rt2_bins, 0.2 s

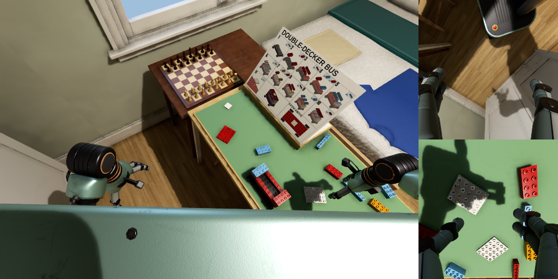R 288 -485 105, 0 0 -100, 57 -82 0, 76, tips 0 -47 145, 12 46 146, -12 46 146. L 258 256 197, 0 0 -100, -93 36 0, 126, tips 0 75 145, 12 -74 147, -12 -74 147. Base. Camera 115 0 817, 46 1 -89, 2 -100 0

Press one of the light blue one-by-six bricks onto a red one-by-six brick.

0 134 90 120 128 128 128 101 128 128 128 128 128 128 128 128 128 128 128 128 128 128 128 0 128 128 128 128 128 128 128 128 128 128 128 128
